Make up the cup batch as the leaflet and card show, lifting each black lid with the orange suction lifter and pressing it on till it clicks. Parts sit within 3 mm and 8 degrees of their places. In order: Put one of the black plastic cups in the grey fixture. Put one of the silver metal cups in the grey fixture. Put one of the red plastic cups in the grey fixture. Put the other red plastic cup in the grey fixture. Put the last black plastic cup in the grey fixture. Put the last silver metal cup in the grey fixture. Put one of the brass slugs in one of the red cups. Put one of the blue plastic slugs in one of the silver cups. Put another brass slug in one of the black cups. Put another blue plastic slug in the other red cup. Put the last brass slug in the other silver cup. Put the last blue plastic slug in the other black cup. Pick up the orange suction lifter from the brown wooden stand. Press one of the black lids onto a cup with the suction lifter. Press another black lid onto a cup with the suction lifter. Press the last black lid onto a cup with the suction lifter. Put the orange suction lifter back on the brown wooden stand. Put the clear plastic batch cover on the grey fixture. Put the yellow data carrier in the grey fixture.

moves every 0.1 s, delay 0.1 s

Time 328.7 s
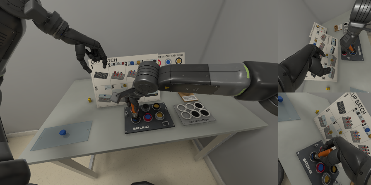C541 R489585324508600495441509580013t515531624i525558625m507559625r490543556l478542551e576528282 L456538338500600500421500439028t515483624i515423626m506457574r490460566l479461560e384537293

hold
hold
hold
R501502499499499498500
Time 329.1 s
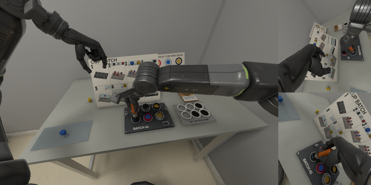C541 R489585324508600495441509580013t516531625i525559625m507559625r490543556l478542551e576528282 L456538338500600500421500439028t515483624i515423626m506457574r490460566l479461560e384537293

R501506500498499497500
R499506501
R499503501501500500500
R501500500504500503500
